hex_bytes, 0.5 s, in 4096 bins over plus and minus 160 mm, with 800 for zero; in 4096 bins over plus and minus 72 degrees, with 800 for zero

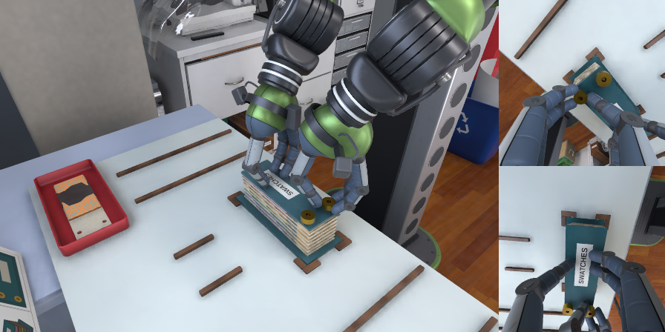R 26 351 449, 0 100 0, 69 0 72, 20, tips 0 -19 145, 12 18 147, -12 18 146. L 104 350 381, 1 100 0, -98 1 18, 12, tips 0 15 145, 12 -14 147, -12 -13 146. Base. Camera 446, -2 60 80, 100 3 0

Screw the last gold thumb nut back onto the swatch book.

800800800800800800D338008008008008008008008008007EA7FC7FF80780BBFDFFF800800800800800800800800800800800800
